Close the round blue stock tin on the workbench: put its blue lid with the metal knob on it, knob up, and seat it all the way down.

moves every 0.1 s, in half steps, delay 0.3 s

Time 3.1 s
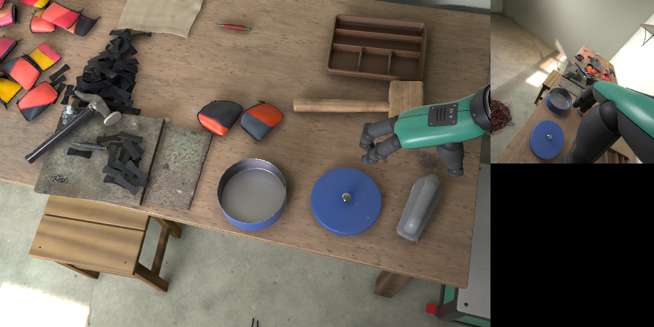C566 R551697334500600500403500525119t521487652i530630654m506630655

hold
Ri499500500m500498500
Ri497500500m500476498
Ri494500500m501446482
Ri493500499m502433454
Rm502450448
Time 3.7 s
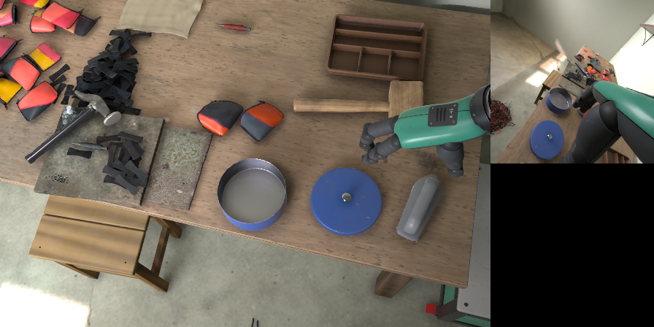C566 R551697334500600500403500525116t521486652i528629654m506616654

Rm502477462
Rm501494484
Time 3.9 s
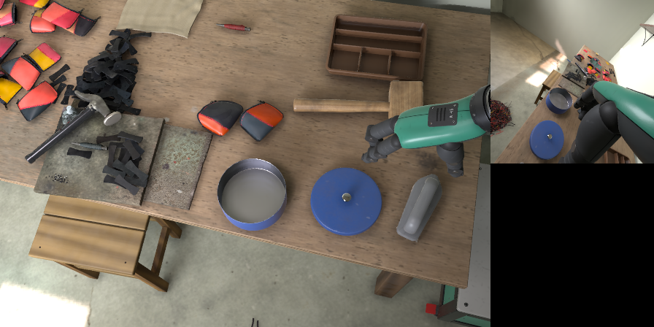C566 R551697334500600500403500525096t521486652i524628653m506577636

Rm501498492
Ri499499500m500500494
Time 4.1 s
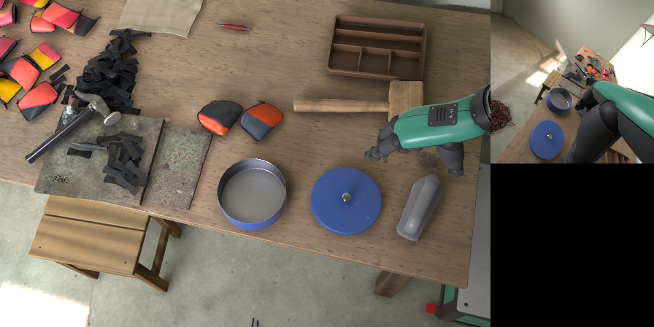C566 R551697334500600500403500525084t521486652i522626654m508556603

R493514505t500506501i499494500
R482534514500498500500t500511501i499489500
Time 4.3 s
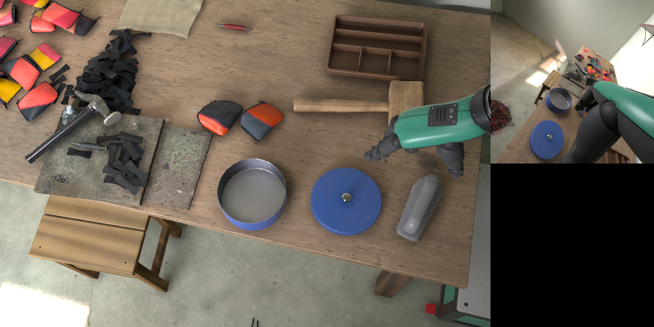C566 R551697334500600500403500525083t521486652i522625654m508554598

R471556524500494500500t500513501i500491499
R461574530500494500500t500513500
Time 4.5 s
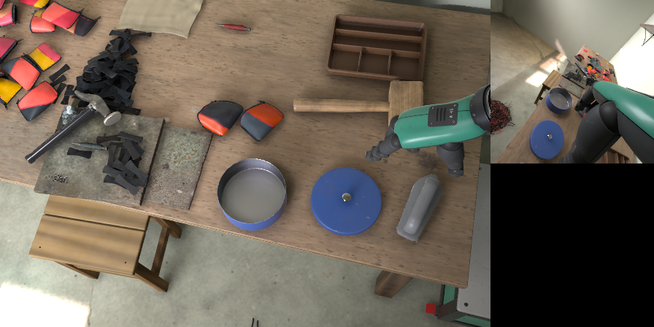C566 R550699335500600500403500525077t522489653i521618656m508555593

R457586532501494502500t500512500i500495499
R455590533499492503500t500512499i500490496
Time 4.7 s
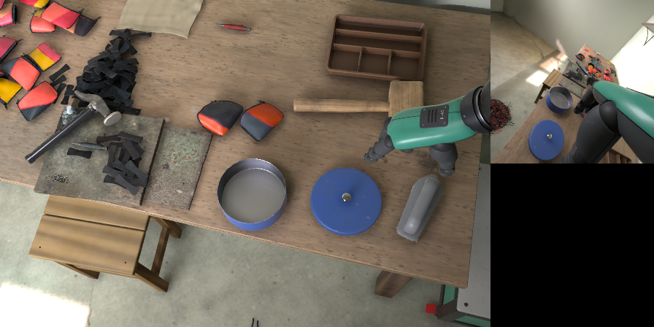C566 R548704337501600500403501523067t522496653i521613656m508555593

R460592533499492503500t500511495i501487491
R464596531501494502500t501512487i502487484
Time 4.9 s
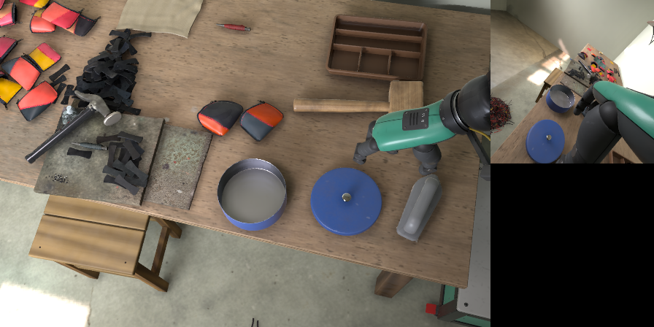C566 R543713341501600500402501520059t522504653i521611654m508555593

R467598525502494504500t502511483i503489484
R469600520502492504500i503490490
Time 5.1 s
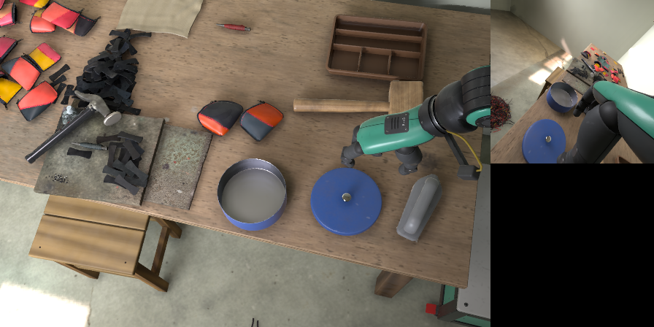C566 R538724344501600499402501517046t522512652i522601651m508555593

R475598518501492502500t501509492i501497496
R482596514499494503500t500506496i500497499
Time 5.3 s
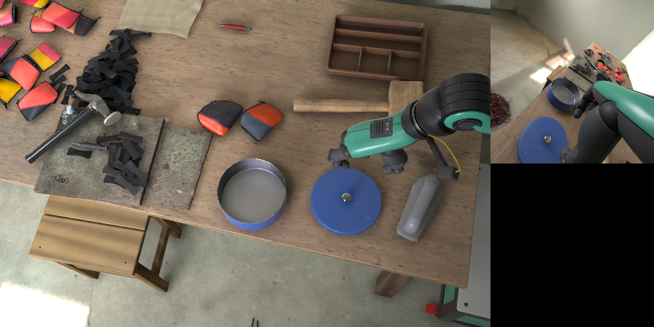C566 R535735347501600500401501515034t523520642i524593639m508555593

R491584508500494504500t500504498i500498500
R495564502t500500499
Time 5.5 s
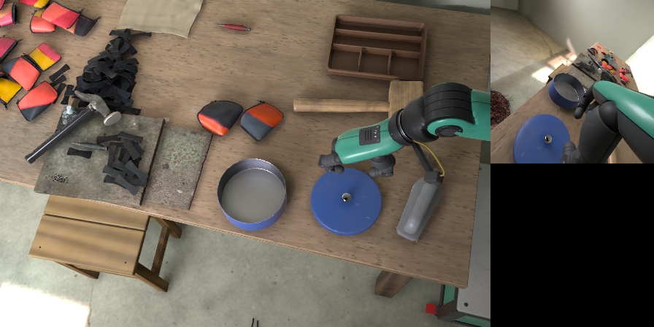C566 R532746349501600500401501512028t524523635i525589635m508555593

R498538501501498502500t500501500
R500516500i500499500
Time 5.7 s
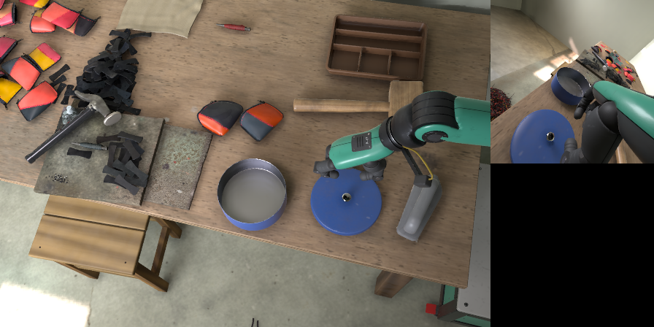C566 R531755350501600500400501510023t524527633i525588635m508555593

Rt501504499i501496499m500500497
Rt500501500i500499500m500500499
